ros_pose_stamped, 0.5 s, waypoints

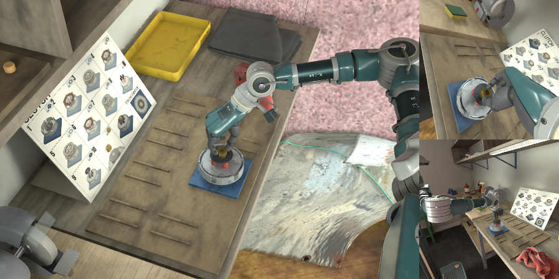R 519 -322 117, 0 0 -100, 75 67 0, 9, tips 14 31 124, 16 64 125, 6 45 63, -10 43 56, -22 42 51. Base. Camera 246 503 1084, 24 -64 -73, -94 -35 0
pose: {position: {x: 0.5186, y: -0.3217, z: 0.1166}, orientation: {x: -0.408, y: -0.913, z: 0.001, w: 0.001}}
gripper: {position: 0.0090}
thumb: {thumb_x: 0.0145, thumb_y: 0.0307, thumb_z: 0.1243}
index: {index_x: 0.0157, index_y: 0.0644, index_z: 0.1253}
middle: {middle_x: 0.0063, middle_y: 0.0450, middle_z: 0.0629}
ring: {ring_x: -0.0101, ring_y: 0.0431, ring_z: 0.0558}
little: {little_x: -0.0219, little_y: 0.0417, little_z: 0.0508}
base: {forward: 0.0000, left: 0.0000, turn_left: 0.000}

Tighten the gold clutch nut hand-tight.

pose: {position: {x: 0.5188, y: -0.3212, z: 0.1167}, orientation: {x: -0.448, y: -0.894, z: 0.000, w: 0.002}}
gripper: {position: 0.0000}
thumb: {thumb_x: 0.0177, thumb_y: 0.0434, thumb_z: 0.1205}
index: {index_x: 0.0168, index_y: 0.0532, index_z: 0.1213}
middle: {middle_x: 0.0063, middle_y: 0.0444, middle_z: 0.0629}
ring: {ring_x: -0.0102, ring_y: 0.0434, ring_z: 0.0556}
little: {little_x: -0.0212, little_y: 0.0409, little_z: 0.0514}
base: {forward: 0.0002, left: 0.0003, turn_left: 0.000}
